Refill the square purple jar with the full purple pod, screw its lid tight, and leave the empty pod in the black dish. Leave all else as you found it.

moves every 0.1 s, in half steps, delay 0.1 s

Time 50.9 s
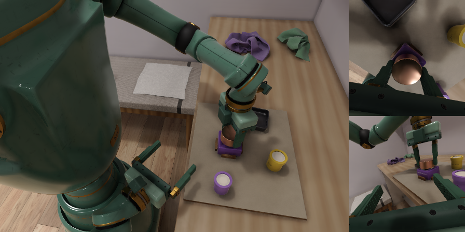C549 R495634333564500577577500436110e442604227 L534637349500600500537500407056e506596414

L498496501500462500500
L498496501500462500500e503498500
L498496501500462500500
L498498501500462500500
L498498501501462502500
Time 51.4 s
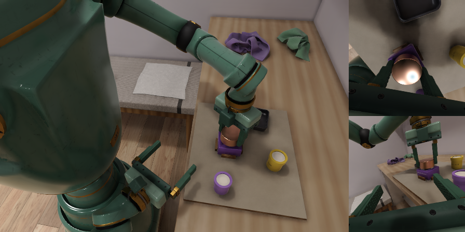C549 R495633333564500577577500436110e442604227 L534637349500600499568499427056e506595415

L500498500501462502500
L500496500500462500500
L500496500500462500500
L500496500500464500500
L500496500500478500500
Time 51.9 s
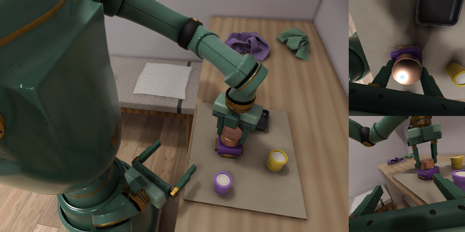C549 R495634333564500577577500436110e442604227 L534637349500600499590500456056e508593415

hold
hold
L501496502500484500500e499502498
L501496502500468500500
L498496501502462499500
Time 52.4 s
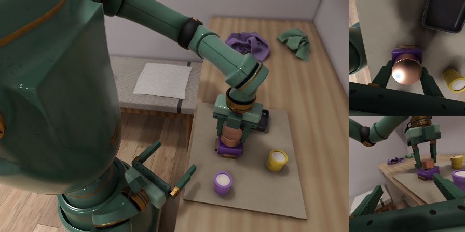C549 R495634333564500577577500436110e441604227 L534637349499600499595501469056e508593415

L498496501502462499500
L500496500500460500500
L500496500500460500500
L498496501502462499500
L498496501500462500500
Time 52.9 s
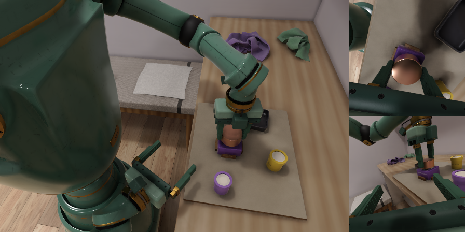C549 R495634333564500577577500436110e442604227 L534637349500600499600500506056e509591416

L498498501500462500500e500500500
L500500500500464500500
L499500498500462500500
L500500500500462500500
L498498501500462500500
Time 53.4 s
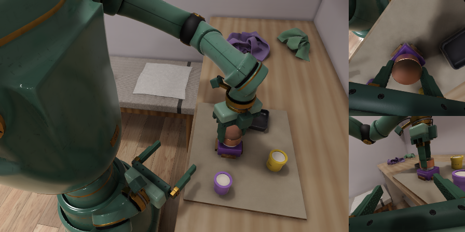C549 R495634333564500577577500436110e442604227 L534637349500600499591500541056e509590416

L498498501500462500500
L500498500500462500500
L500498500500462500500
L500498500500462500500
L498500501500466500500e500500500
